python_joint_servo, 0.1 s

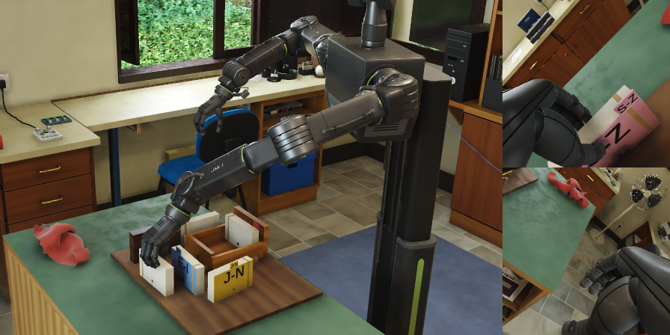R joints 69 98 -92 119 72 -32 13, 409 -405 1079, 0 0 -100, 97 26 0, 42, tips 13 12 105, 17 66 106, 3 67 105, -10 67 102, -23 69 92. L joints 82 22 -122 64 52 -45 91, 659 181 963, 0 1 -100, -95 -31 -1, 19, tips 13 -23 104, 17 -55 105, 3 -54 105, -10 -53 102, -24 -51 91. Torso joints 895. Base. Camera 823 1683 1835, -24 -89 -38, -97 25 3
right.servo_j([1.199, 1.719, -1.598, 2.084, 1.265, -0.560, 0.234])
right.gripper.move(0.042)
right.move_thumb(0.013, 0.012, 0.105)
right.move_index(0.017, 0.066, 0.106)
right.move_middle(0.003, 0.067, 0.105)
right.move_ring(-0.010, 0.067, 0.102)
right.move_little(-0.023, 0.069, 0.092)
left.servo_j([1.425, 0.381, -2.128, 1.111, 0.899, -0.786, 1.589])
left.gripper.move(0.019)
left.move_thumb(0.013, -0.023, 0.104)
left.move_index(0.017, -0.055, 0.105)
left.move_middle(0.003, -0.054, 0.105)
left.move_ring(-0.010, -0.053, 0.102)
left.move_little(-0.024, -0.051, 0.091)
torso.move(0.895)
base.move(0.000, 0.000, 0.000)

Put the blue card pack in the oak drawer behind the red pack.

right.move_index(0.017, 0.065, 0.106)
right.move_middle(0.003, 0.067, 0.106)
left.servo_j([1.430, 0.383, -2.127, 1.117, 0.901, -0.790, 1.586])
left.gripper.move(0.004)
left.move_thumb(0.013, -0.032, 0.102)
left.move_index(0.017, -0.049, 0.104)
left.move_middle(0.003, -0.052, 0.105)
left.move_ring(-0.010, -0.051, 0.102)
left.move_little(-0.023, -0.052, 0.091)
